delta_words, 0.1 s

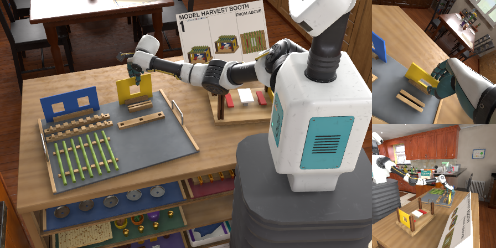R -224 963 1448, -4 100 -2, -47 0 88, 27, tips 15 26 124, 20 68 125, 4 67 125, -12 68 122, -28 70 109. Base. Camera 1076, -1 64 77, 100 2 0

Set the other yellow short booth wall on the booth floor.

R down 2 away 1 tipaway 0 open 1t500500500i500500500m500500500r500500500l500499500 B500500500
